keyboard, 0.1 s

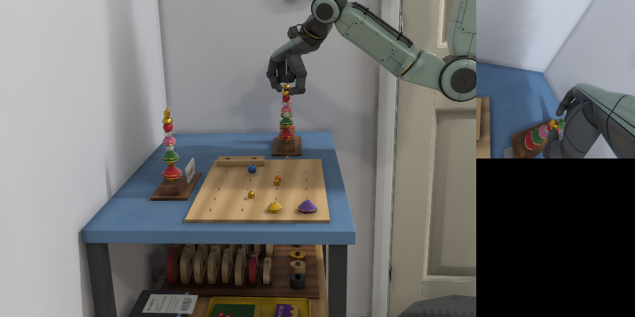R 115 238 1360, -4 100 6, -56 -7 83, 19, tips 22 29 129, 23 81 130, 8 53 86, -13 49 76. Base. Camera 1155, -1 29 96, 100 4 0

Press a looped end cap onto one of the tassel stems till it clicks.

> r8 s1 x2 thumb 0 1 0 ring 0 0 2
